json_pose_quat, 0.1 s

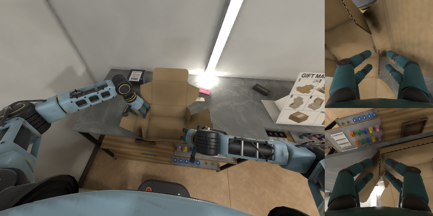R 370 -106 82, 46 1 -89, 17 98 10, 28, tips 19 -22 130, 19 22 130, -19 22 130, -19 -21 130. L 477 167 90, 8 -22 -97, 27 94 -19, 31, tips 18 24 131, 19 -24 131, -19 -23 131, -19 23 131. Base. Head 7 53. Camera 127 9 617, 60 7 -80, 12 -99 0
{"right": {"position": [0.370, -0.106, 0.082], "rotation": [0.233, 0.094, 0.967, 0.030], "gripper": 0.028, "thumb": [0.019, -0.022, 0.130], "index": [0.019, 0.022, 0.130], "middle": [-0.019, 0.022, 0.130], "ring": [-0.019, -0.021, 0.130]}, "left": {"position": [0.477, 0.167, 0.090], "rotation": [0.053, 0.129, 0.985, -0.104], "gripper": 0.031, "thumb": [0.018, 0.024, 0.131], "index": [0.019, -0.024, 0.131], "middle": [-0.019, -0.023, 0.131], "ring": [-0.019, 0.023, 0.131]}, "base": [0.000, 0.000, 0.000], "head": [0.120, 0.920]}

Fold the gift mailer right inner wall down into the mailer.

{"right": {"position": [0.380, -0.107, 0.067], "rotation": [0.257, 0.108, 0.960, 0.036], "gripper": 0.032, "thumb": [0.019, -0.025, 0.131], "index": [0.019, 0.024, 0.131], "middle": [-0.019, 0.024, 0.131], "ring": [-0.019, -0.024, 0.130]}, "left": {"position": [0.478, 0.164, 0.069], "rotation": [0.055, 0.131, 0.984, -0.105], "gripper": 0.032, "thumb": [0.018, 0.024, 0.132], "middle": [-0.019, -0.024, 0.131], "ring": [-0.019, 0.024, 0.131]}, "head": [0.122, 0.920]}
